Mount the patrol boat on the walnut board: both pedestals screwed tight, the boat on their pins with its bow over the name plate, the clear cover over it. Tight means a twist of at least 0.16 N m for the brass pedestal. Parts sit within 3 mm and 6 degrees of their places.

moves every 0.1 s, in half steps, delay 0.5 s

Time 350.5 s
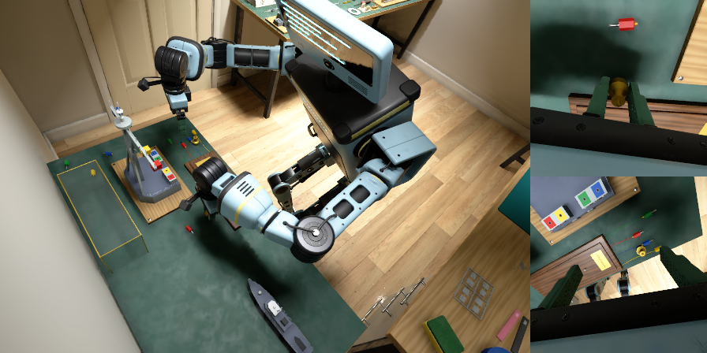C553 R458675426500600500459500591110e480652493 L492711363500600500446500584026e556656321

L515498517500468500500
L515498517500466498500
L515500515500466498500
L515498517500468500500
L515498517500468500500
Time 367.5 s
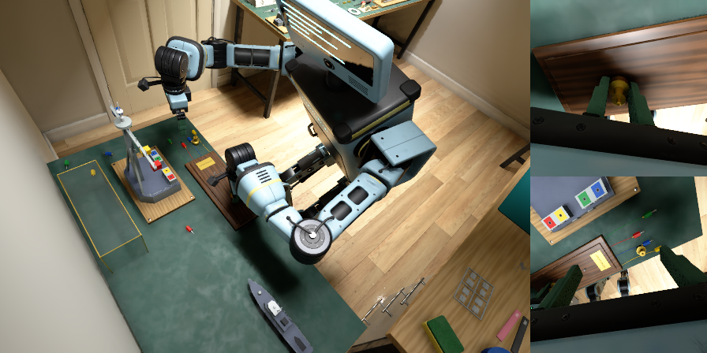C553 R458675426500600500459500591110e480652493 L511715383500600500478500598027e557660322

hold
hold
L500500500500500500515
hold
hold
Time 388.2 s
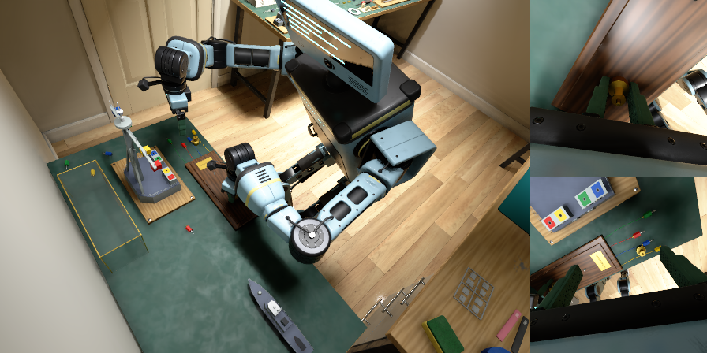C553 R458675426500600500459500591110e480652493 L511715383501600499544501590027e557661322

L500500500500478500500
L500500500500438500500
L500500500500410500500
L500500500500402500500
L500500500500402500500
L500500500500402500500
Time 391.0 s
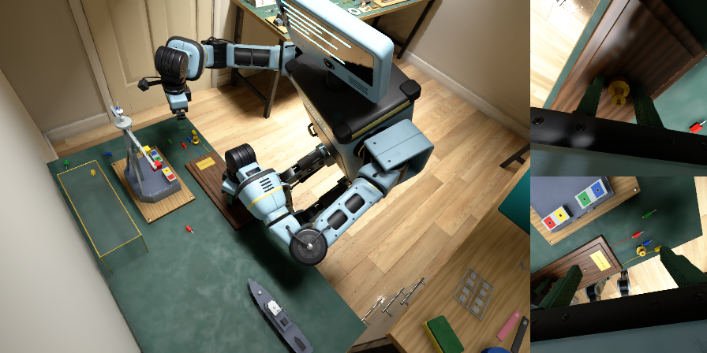C553 R458675426500600500459500591110e480652493 L510715383499600502456501410042e560677325

hold
L500500500500500500494
hold
hold
hold
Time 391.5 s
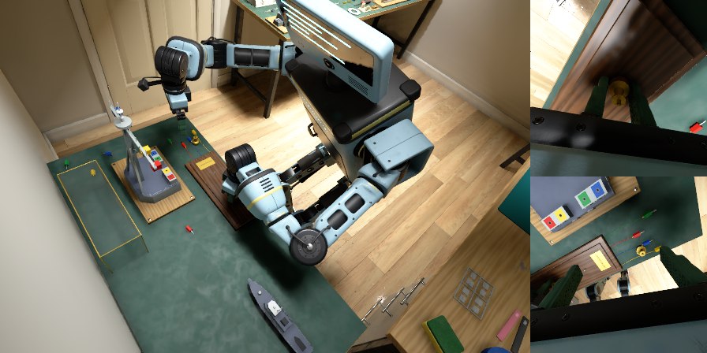C553 R458675426500600500459500591110e480652493 L510715383499600502456501410029e560677325

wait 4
L500500500500510500500
L500500500500540500500
L500500500500568500500
L500500500500576500500
L500500500500578500500
L500500500500578500500
L500500500500578500500
L500500500500578500500
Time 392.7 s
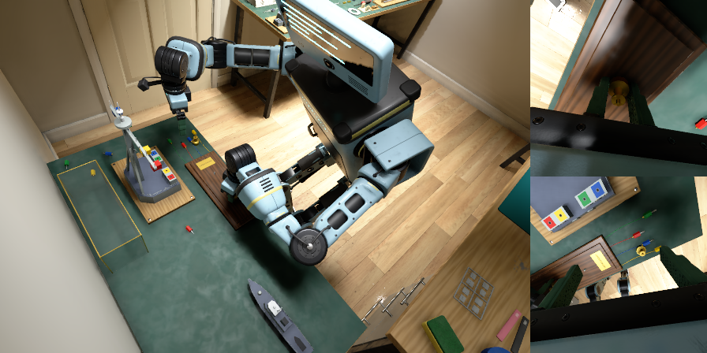C553 R458675426500600500459500591110e480652493 L510715383500600502444501417027e560676325

L500500500500578500500
L500500500500578500500
L500500500500578500500
L500500500500578500500
L500500500500578500500
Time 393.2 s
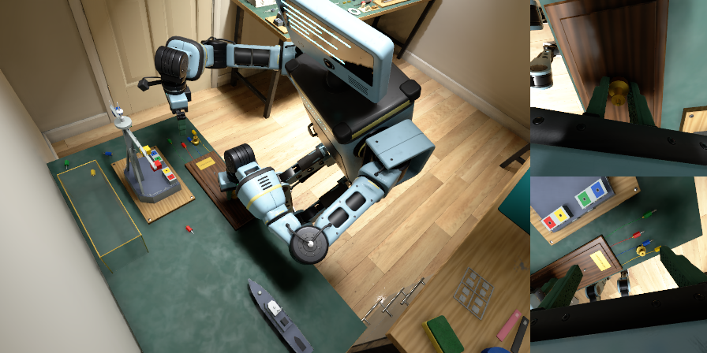C553 R458675426500600500459500591110e480652493 L511715383501600501403501476027e559671324

L500500500500578500500
L500500500500578500500
L500500500500578500500
L500500500500578500500
L500500500500578500500
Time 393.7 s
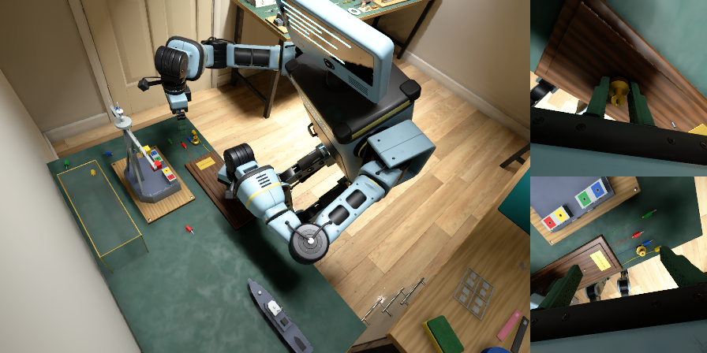C553 R458675426500600500459500591110e480652493 L511715383501600501409501542027e558667323

L500500500500578500500
L500500500502578500500
L500500500502578500500
L500500500500568500500
L500500500500540500500
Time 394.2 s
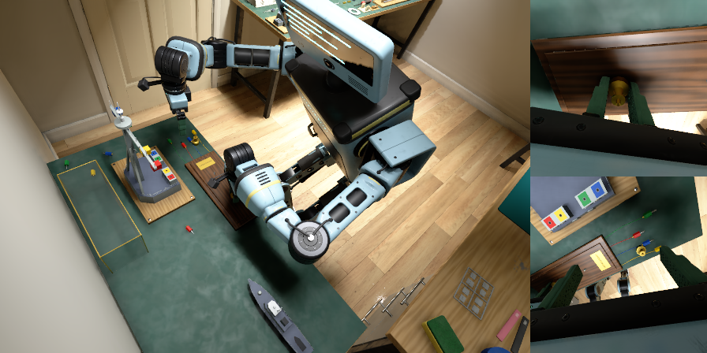C553 R458675426500600500459500591110e480652493 L511715383501600499469501595027e557664323

hold
hold
L500500500500500500515
hold
hold
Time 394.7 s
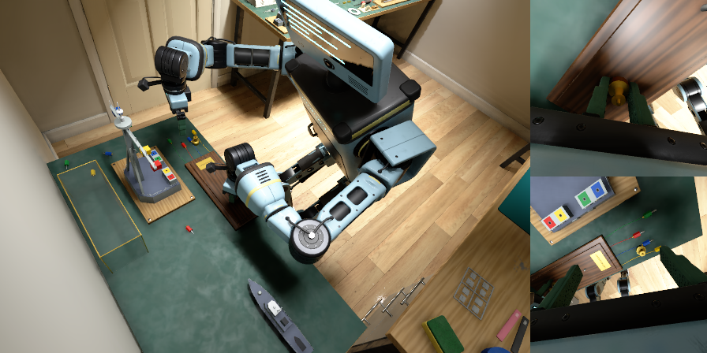C553 R458675426500600500459500591110e480652493 L511716383501600499539501592027e557661322

hold
hold
L500500500500488500500
L500500500500450500500
L500500500500416500500
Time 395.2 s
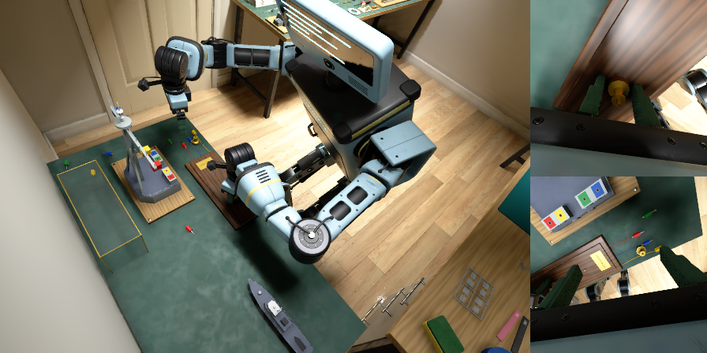C553 R458675426500600500459500591110e480652493 L511716383501600499544501590038e557661322

L500500500500404500500
L500500500500404500500
L500500500500402500500
L500500500500402500500
L500500500500402500500
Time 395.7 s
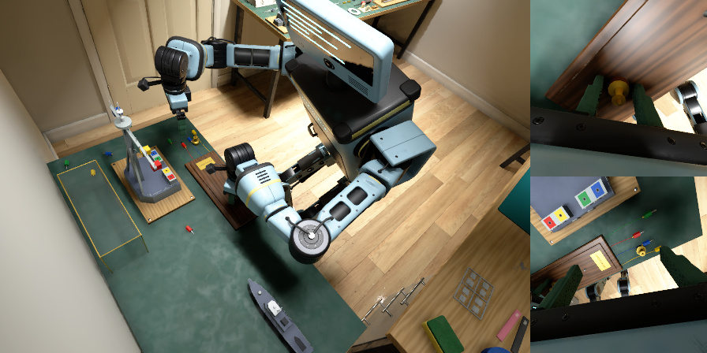C553 R458675426500600500459500591110e480652493 L511716383501600499520501598042e557662322

L500500502500402500500
L500500502500404500500
L500500500500404500500
L500500500500402500500
L500500500500402500500
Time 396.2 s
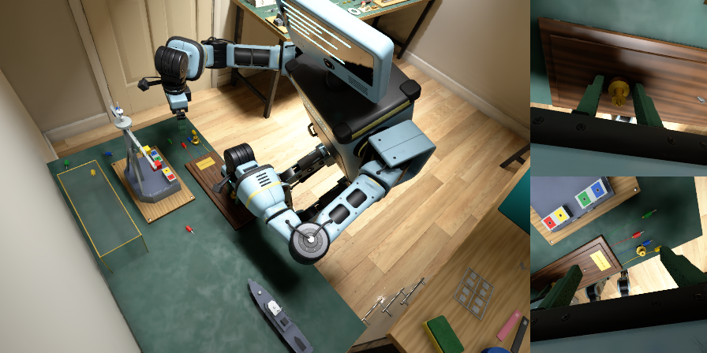C553 R458675426500600500459500591110e480652493 L511715383501600500433501574042e558666323

L500502500500402500500
L500500502500402500500
L500500500500404500500
L500500500500402500500
L500500500500420500500
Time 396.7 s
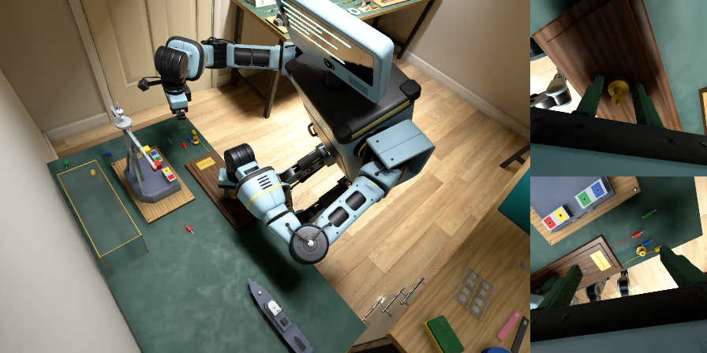C553 R458675426500600500459500591110e480652493 L511715383501600501400501500042e559671324

L500500500500460500500
L500500500500490500500
hold
hold
hold
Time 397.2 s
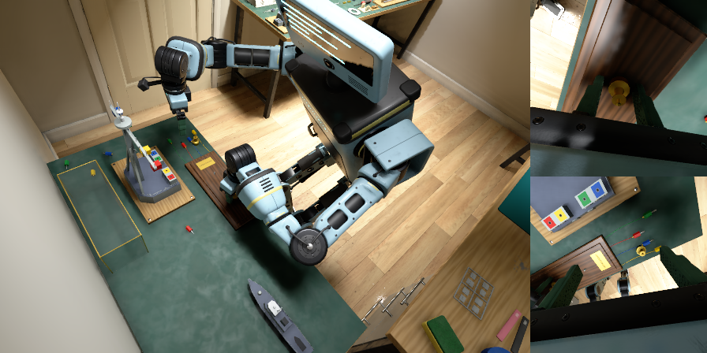C553 R458675426500600500459500591110e480652493 L511715383499600502447501415042e560676325

L500500500500500500494
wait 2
L500500500500500500494
hold
L500500500500500500494
hold
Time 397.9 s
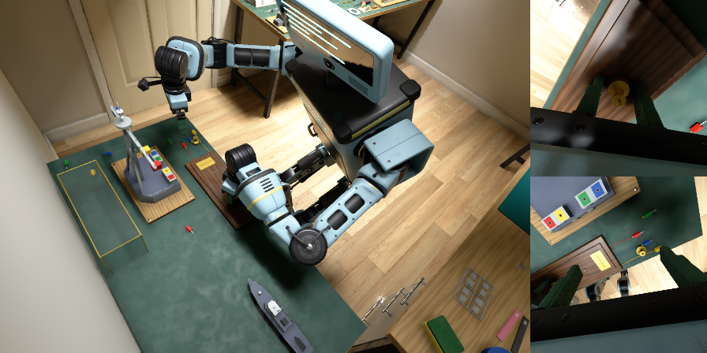C553 R458675426500600500459500591110e480652493 L511715383499600502456501410036e561677326

L500500500500500500494
hold
hold
hold
hold
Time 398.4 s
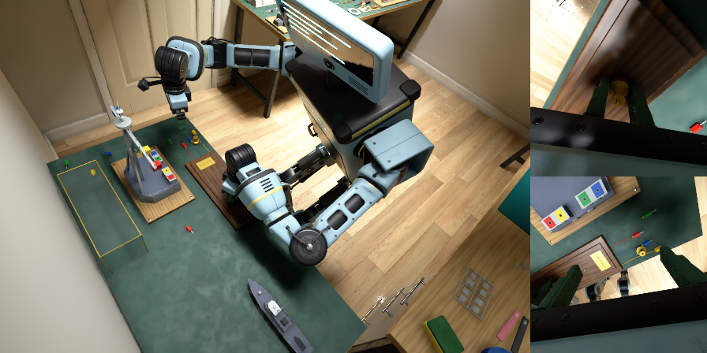C553 R458675426500600500459500591110e480652493 L511715383499600502456501410027e561677326

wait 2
L500500500500516500500
L500500500500546500500
L500500500500570500500
L500500500500578500500
L500500498500578500500
L500500498500578500500
L500500498500578500500
L500500500500578500500
L500500500500578500500
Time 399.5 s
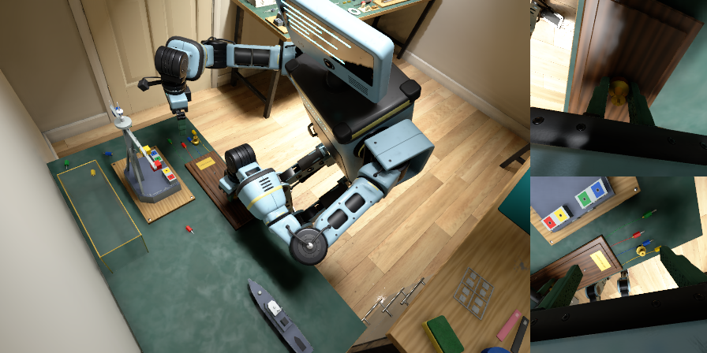C553 R458675426500600500459500591110e480652493 L511715383500600502426501433027e560675325

L500500500500578500500
L500500500500578500500
L500500500500578500500
L500500500500578500500
L500500500500578500500
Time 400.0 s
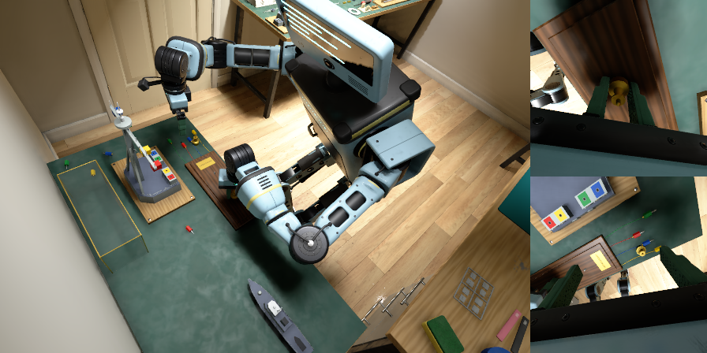C553 R458675426500600500459500591110e480652493 L511715383501600501400501502027e559671324

L500500500500578500500
L500500500500578500500
L500500500500578500500
L500500500500578500500
L500500500500578500500
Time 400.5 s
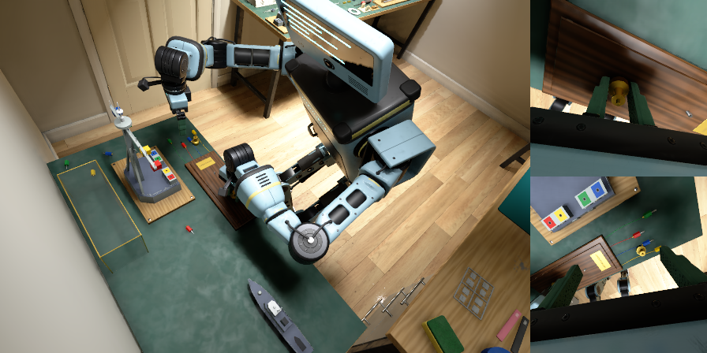C553 R458675426500600500459500591110e480652493 L511716383502600500428501569027e558667323

L500500500500578500500
L500500500500578500500
L500500500502562500500
L500500500502532500500
L500500500500510500500
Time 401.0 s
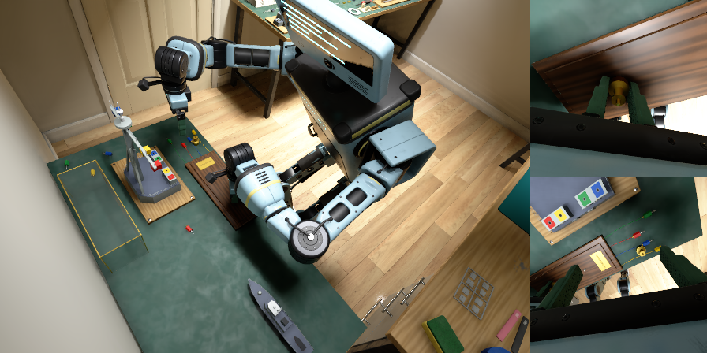C553 R458675426500600500459500591110e480652493 L511716383501600499494501600027e557664323

hold
hold
L500500500500500500515
hold
hold
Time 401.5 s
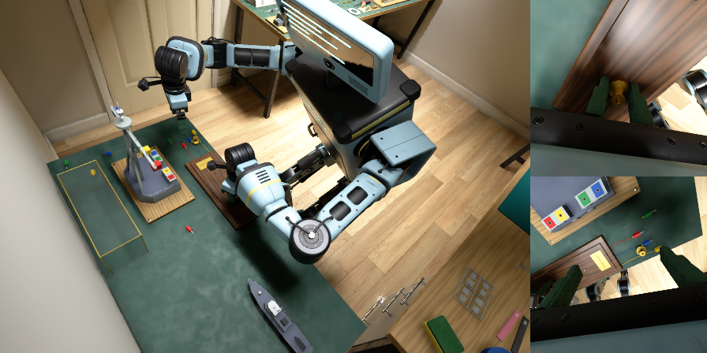C553 R458675426500600500459500591110e480652493 L511716383501600499544501590027e557661322

hold
hold
hold
L500500500500480500500
L500500500500442500500
L500500500500414500500
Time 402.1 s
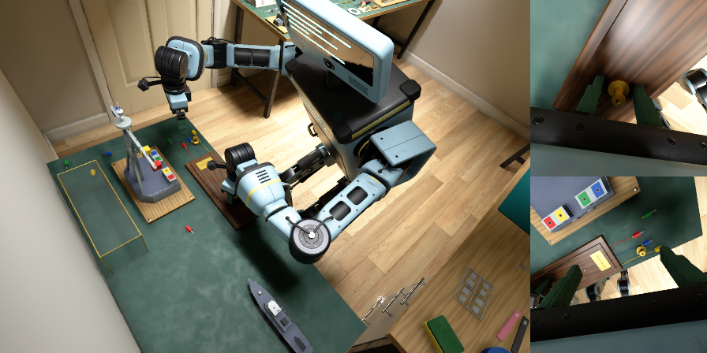C553 R458675426500600500459500591110e480652493 L511716383501600499545501589042e557661322

L500500500500404500500
L500500500500404500500
L500500500500402500500
L500500500500402500500
L500500502500402500500
L500500502500402500500
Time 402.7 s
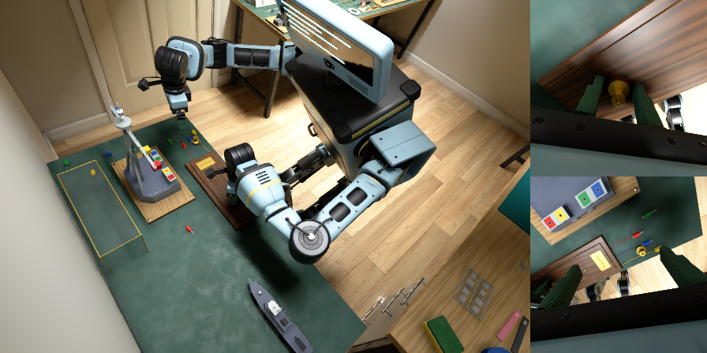C553 R458675426500600500459500591110e480652493 L511716383501600499499501600042e557663322

L500500500500402500500
L500500500500402500500
L500500500500404500500
L500500500500402500500
L500500500500402500500
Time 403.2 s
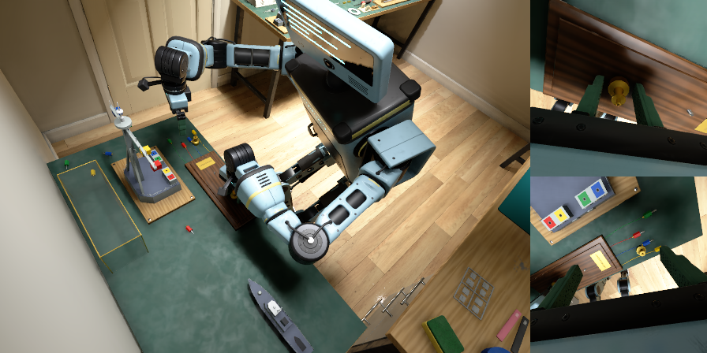C553 R458675426500600500459500591110e480652493 L511716383501600500424501565042e558667323

L500502502500402500500
L498500500500402500500
L500500500500404500500
L500500500500428500500
L502500500500468500500
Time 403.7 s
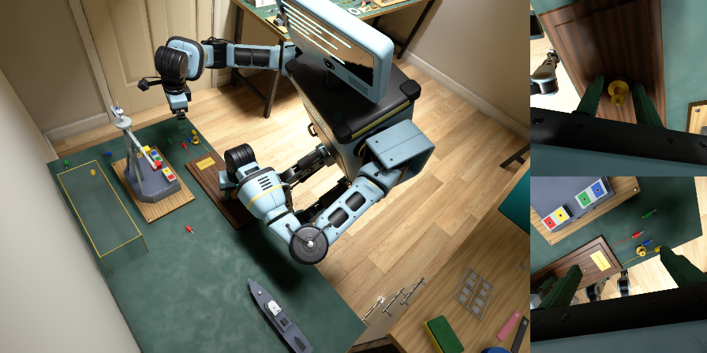C553 R458675426500600500459500591110e480652493 L511715383501600501402501478042e559672324

L500500500
hold
hold
L500500500500500500494
hold
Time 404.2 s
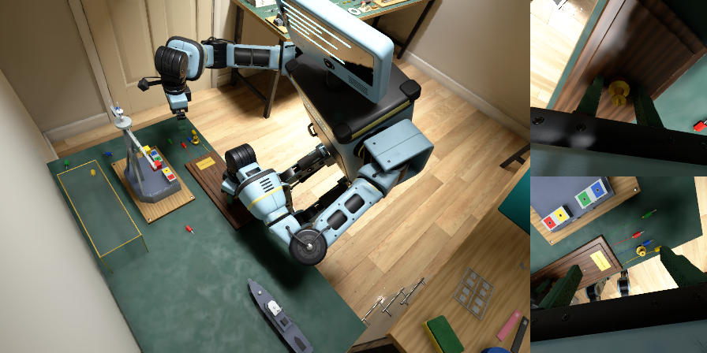C553 R458675426500600500459500591110e480652493 L511716383499600502453501412042e561677326

L500500500500500500494
L500500500500500500494
L500500500500500500494
L500500500500500500494
L500500500500500500494
hold
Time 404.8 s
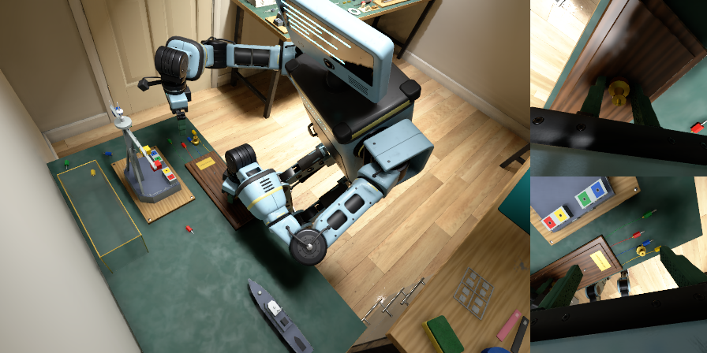C553 R458675426500600500459500591110e480652493 L511716383499600502456501410036e561678326

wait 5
L500500500500506500500
L500500500500530500500
L500500500500552500500
L500500500500558500500
L500500500500560500500
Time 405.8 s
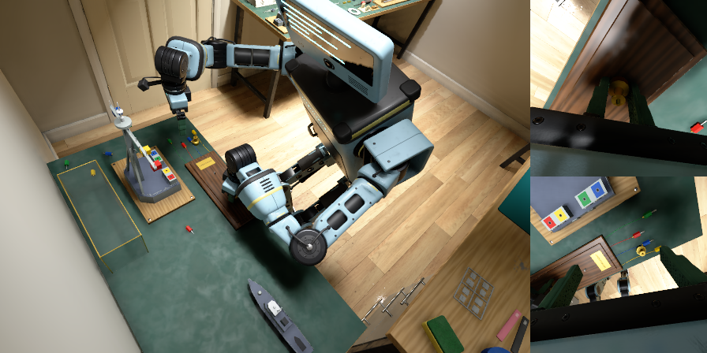C553 R458675426500600500459500591110e480652493 L511716383499600501456501410027e561678326

L500500500500560500500
L500500500500554500500
L500500500500532500500
hold
hold
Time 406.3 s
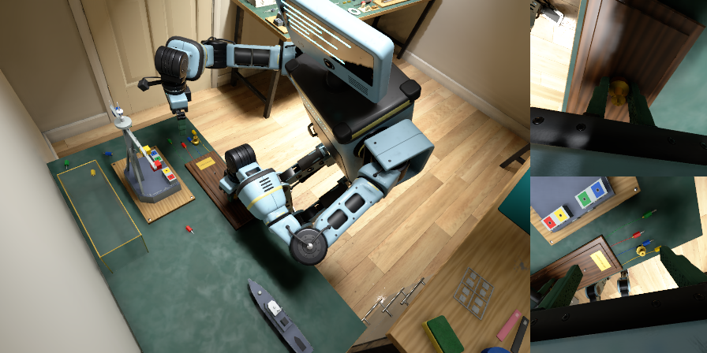C553 R458675426500600500459500591110e480652493 L511716383500600502429501429027e560675325

L500500500500500500515
hold
hold
hold
hold
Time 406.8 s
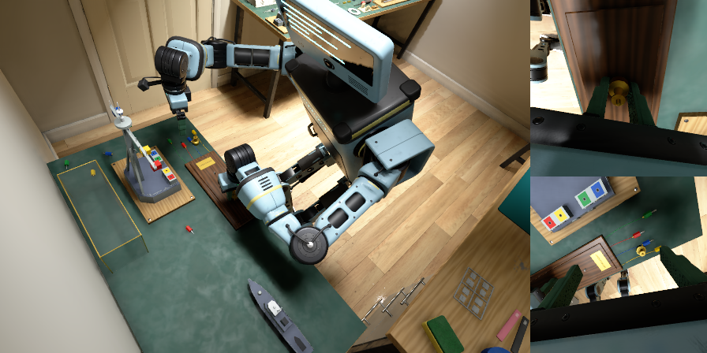C553 R458675426500600500459500591110e480652493 L511716383500600502408501460027e560673324

L500498498498500500492
L501498496496500501460e494484497
L500498498498500502465
hold
hold
hold
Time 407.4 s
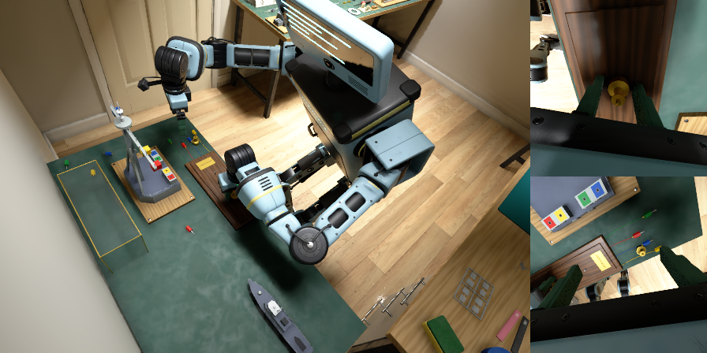C553 R458675426500600500459500591110e480652493 L511716383500600501408501460041e560673324

hold
L500500498500510500500
L500500498500520500500
L500500498500522500500
L500500500500522500500
L500500500500522500500
L500500500500522500500
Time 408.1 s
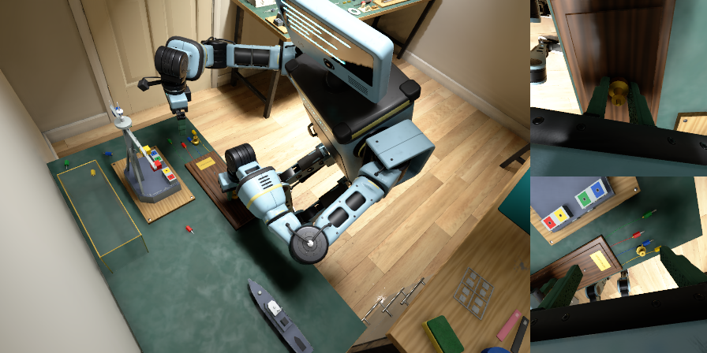C553 R458675426500600500459500591110e480652493 L511715383500600500408500460026e559671324

L500500498500524500500
L500500498500524500500
L500498500500522500500
L500498500500522500500
L500498500500522500500
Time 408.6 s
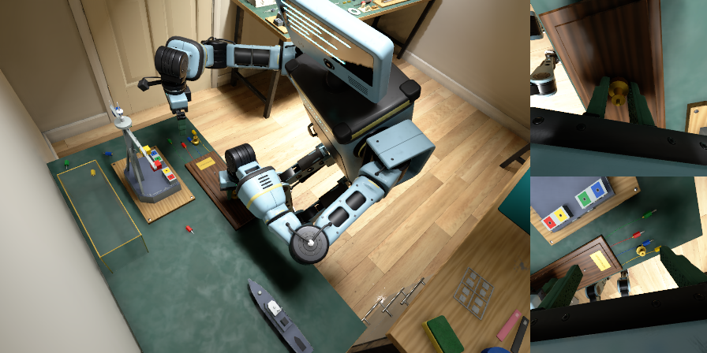C553 R458675426500600500459500591110e480652493 L511715383500600500402500479026e559670323

L500498500500522500500
L500498500500522500500
L500498500500524500500
L500498500500524500500
L500498500500522500500
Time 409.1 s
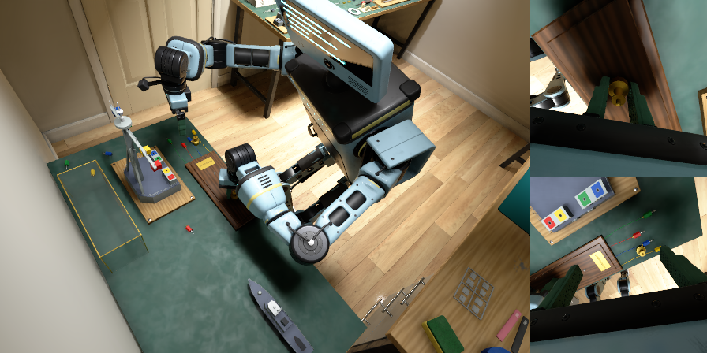C553 R458675426500600500459500591110e480652493 L511715383500600500400500501026e559669323

L500498500500522500500
L500498500500522500500
L500498500500522500500
L500498500500522500500
L500498500500522500500
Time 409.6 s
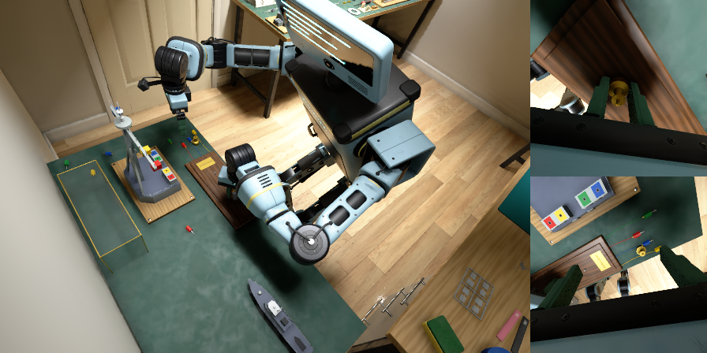C553 R458675426500600500459500591110e480652493 L511715383500600500403500523026e559668323

L500498500500524500500
L500498500500524500500
L500498500500522500500
L500498500500522500500
L500498500500522500500
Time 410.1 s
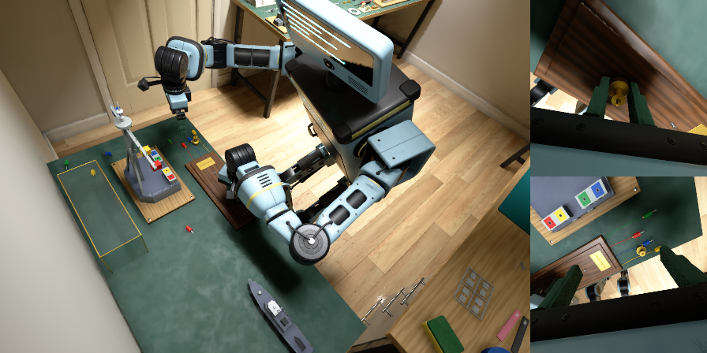C553 R458675426500600500459500591110e480652493 L511715383500600500410500543026e558667323

L500500500500522500500
L500500500500524500500
L500500500500522500500
L500500500500522500500
L500500500500522500500
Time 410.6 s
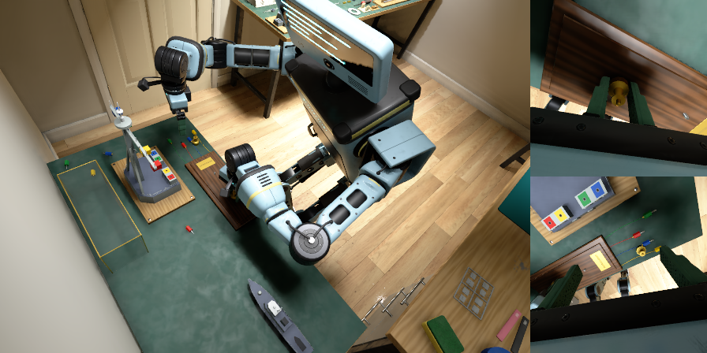C553 R458675426500600500459500591110e480652493 L511715383500600500421500562026e558666322

L500498500500522500500
L500500500500522500500
L500500500500524500500
L500500500500524500500
L500500500500522500500
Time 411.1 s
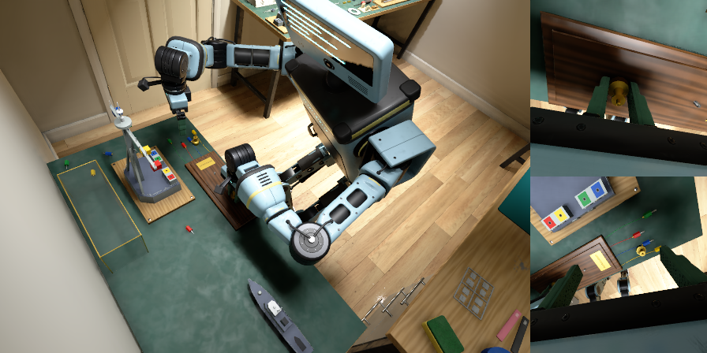C553 R458675426500600500459500591110e480652493 L511716383500600500437500577026e558665322

L500500500500522500500
L500500500500522500500
L500500500500522500500
L500500500500522500500
L500498500500524500500
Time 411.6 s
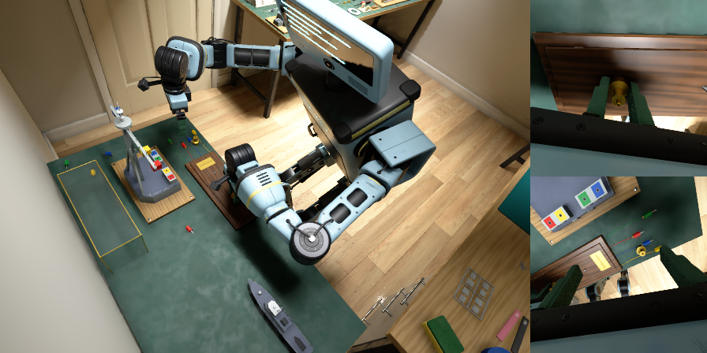C553 R458675426500600500459500591110e480652493 L511716383500600500455500589026e558664322

L500498498500524500500
L500498500500522500500
L500498500500522500500
L500498500500522500500
L500498500500522500500
